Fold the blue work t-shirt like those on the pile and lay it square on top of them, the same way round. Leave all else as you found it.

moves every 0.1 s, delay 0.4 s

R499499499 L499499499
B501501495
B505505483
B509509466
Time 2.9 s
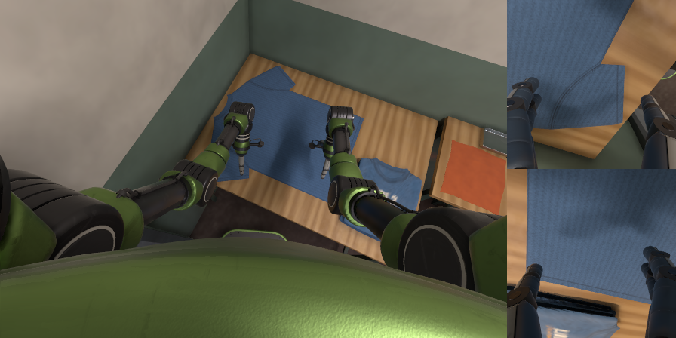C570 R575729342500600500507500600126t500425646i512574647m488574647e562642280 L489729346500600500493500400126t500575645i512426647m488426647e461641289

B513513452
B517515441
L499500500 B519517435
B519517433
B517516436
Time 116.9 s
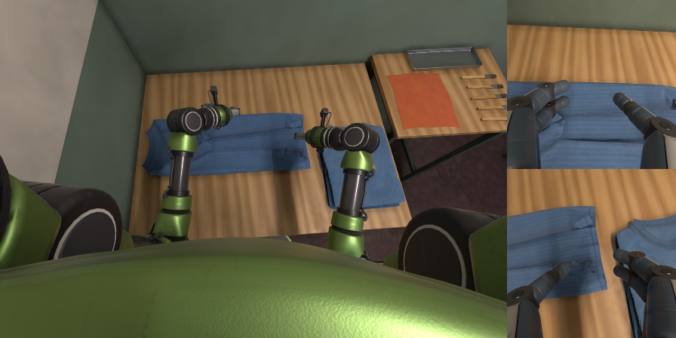C570 R551680343500587549600501499057t500463646i512536647m488536646e554651233 L476673368500574567600501499056t500537645i512464647m488464647e446651248

R500517494494499499500 L546517511496505502500
R499517495496499499500 L545518511497505502500
R499517494496499499500 L543519511498506502500
R499516495496498499500 L542519510498505503500
R499516496496498499500 L542518510498505503500
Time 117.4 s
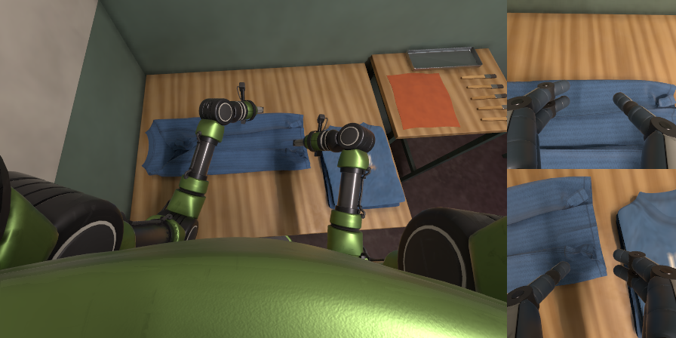C570 R551688339501593536600500497057t500463646i512536647m488536646e555651234 L497682375502580561600502494056t500537645i512464647m488464647e450650261

R498515496497498499500 L540519510498505503500
R498514496497498500500 L538519510498505502500
R498513497497498500500 L538519510498505502500
R499513498497499499500 L538518509498505502500
R499513498497499499500 L536518507498505502500
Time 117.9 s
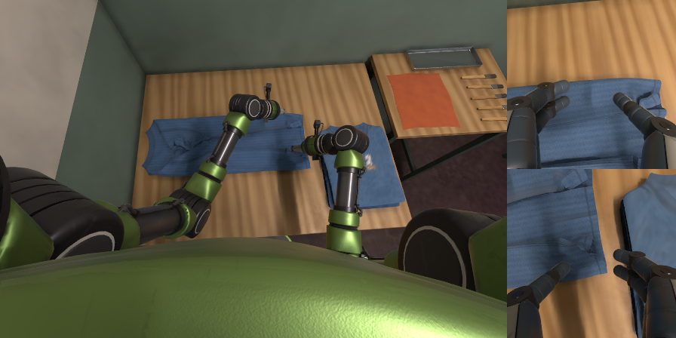C570 R550696337502595530600499500057t500463646i512536647m488536646e555651235 L516691380502582558599507487056t500537645i512464647m488464647e458647273

R499512497497499499500 L533518506498504502500
R499511497497499499500 L531517506498504502500
R498511497497499499500 L529515506498504502500
R498510498498499500500 L527513504498504502500
R498509499498499500500 L526513503
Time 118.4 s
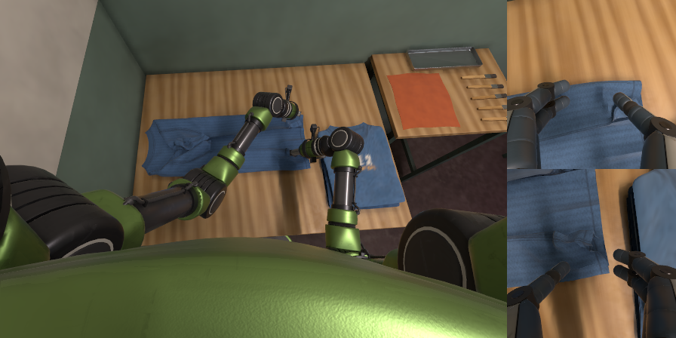C570 R550702336502597526600498502057t500463646i512536647m488536646e555651236 L533700384503584554597510479056t500537645i512464647m488464647e468641285

R498507499498499500500 L524511502499503501500
R499506499498499499500 L520510502499503501500
R499504499 L512505501
hold
hold
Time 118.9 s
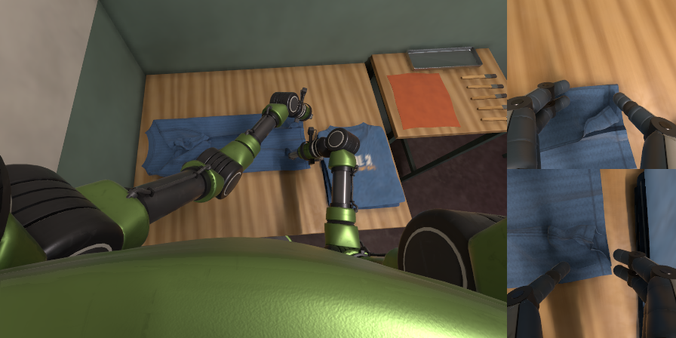C570 R549707335502598522600497504057t500463646i512536647m488536646e555651238 L546707387503585552596513474056t500537645i512464647m488464647e479632295

hold
hold
hold
L498499499
R498499499
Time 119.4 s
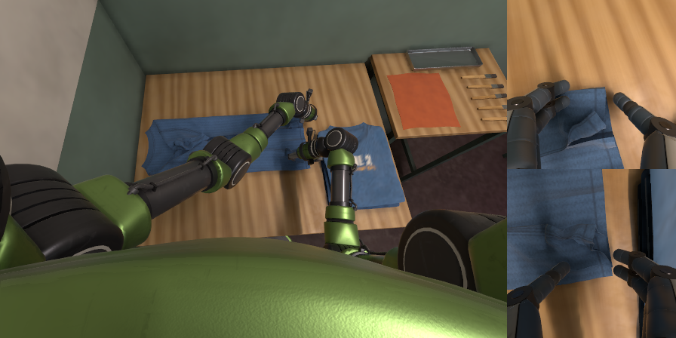C570 R549708335503598521600497504057t500463646i512536647m488536646e555651238 L549709387503586551595513472056t500537645i512464647m488464647e482628298

L498499499
hold
hold
hold
R500502500 L498502499
R500505499 L498505498
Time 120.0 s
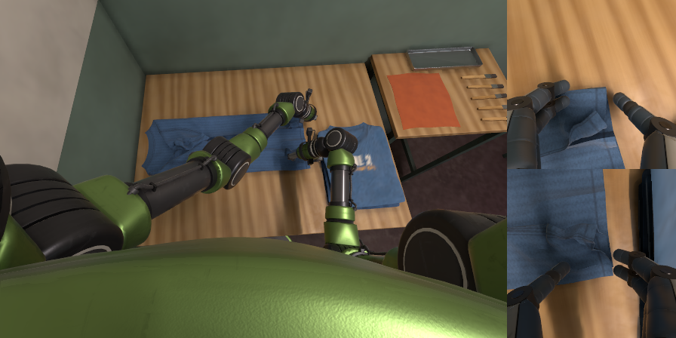C570 R549708335503598521600497504057t500463646i512536647m488536646e555651238 L549709387503586551595513472056t500537645i512464647m488464647e482628298

R500508499 L497508498
R500510499 L497508497
R500509499 L497508497
R499508499 L498507497
R499507499 L498506498
R499505499 L498505499
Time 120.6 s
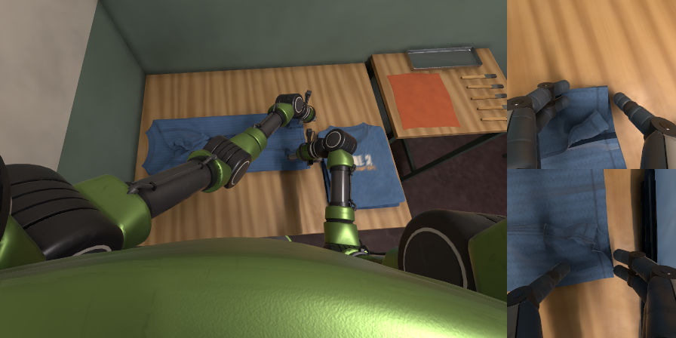C570 R549711335502598521600497504057t500463646i512536647m488536646e555651238 L548712387503586551595513472056t500537645i512464647m488464647e482628298

R499503499 L498504499
R499503499 L498503499
hold
L498503499
hold
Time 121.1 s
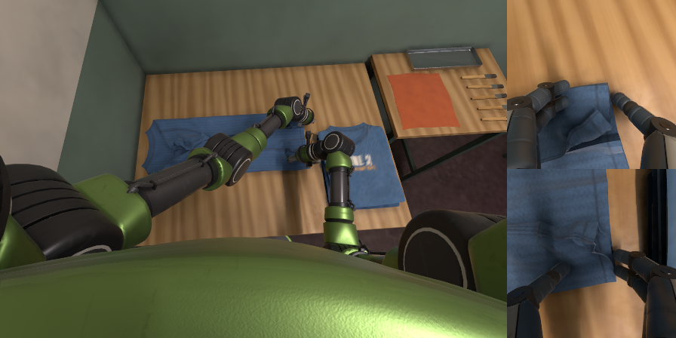C570 R549714335503598521600497504057t500463646i512536647m488536646e555651239 L548714387504586552595513472056t500537645i512464647m488464647e483627300

Lt500501501
Rt500499500 Lt500502501
R499500500t500504500i500496500m500496500 Lt500497501i500504500m500504500
R497500500500499500500t500511500i500489500m500489500 L495503499500501502500t500490500i500511500m500511500
R494500500t500510498i500492499m500492499 L493502500500503502500t500493499i500505499m500505499
R492501500t500521495i500485497m500485497 L490502500500504503500t500482495i500512497m500512497
R492501499500499499500t500527490i500479494m500479494 L490502499500504503500t500474491i500519494m500520494
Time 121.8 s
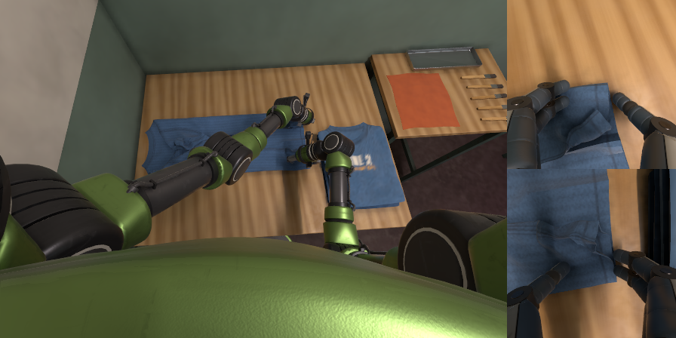C570 R549714336502598521600497504056t500463645i512536647m488536646e555651239 L548714387504586552595512472056t500537646i512464647m488464647e483626301

R494500499t500523491i500481494m500481494 L492501499500503502500t500475491i500520495m500520495
Rt500513496i500487497m500487497 Lt500484494i500515496m500516496
Rt500501502i500497501m500496501 Lt500496501i500506500m500508500
R500499499t500497504i500500502m500500502 Lt500503504i500500502m500502502
Rt500496504i500501502m500501502 Lt500505505i500498503m500499503
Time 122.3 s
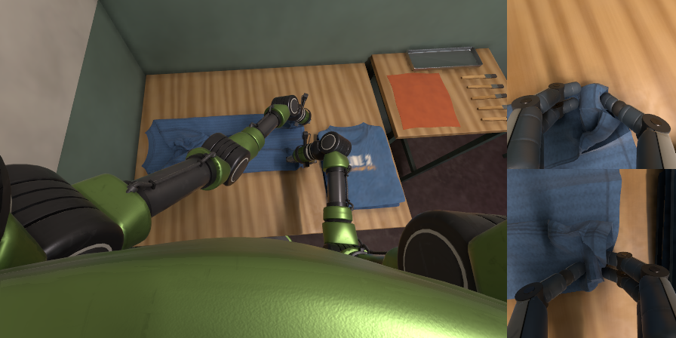C570 R546715335502598521600496506005t500491638i512513642m488513642e555651239 L545715387504586551593515467009t500510638i512486642m488483642e481628299

Rt500496503 Lt500505504
Rt500497502i500501501m500502501 Lt500505503i500498502
Ri500501501m500502501 Lm500498502
Rt500498501 Lt500503502i500499501
Rt500498501i500501501 Li500499500
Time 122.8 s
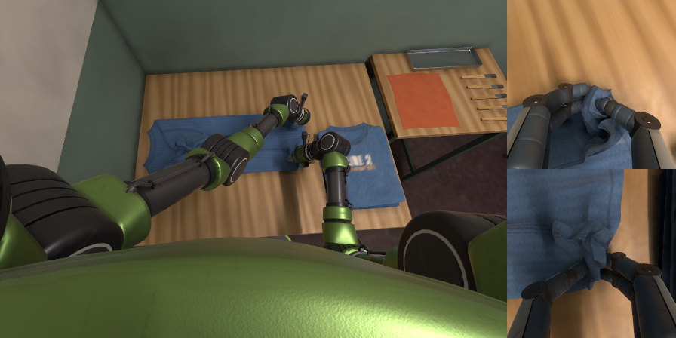C570 R546714335502598521600496506009t500488643i512513645m488513644e555651239 L545714387504586551593515467006t500511642i512488645m488487644e481628300

Rm500501501 L499501499
R497500500t500502499i500498499m500498500 L498501500500501500500t500497499i500502500m500501501
R495500500t500506498i500495498m500496499 L496501500500503501500
R493500499 L494501500500504501500
R493500499t500503499 L493501500500505502500t500499500m500499501
Rt500500501i500498500m500498500 L494501500t500501501
Rt500499501i500500501m500499500 Li500499500m500497502
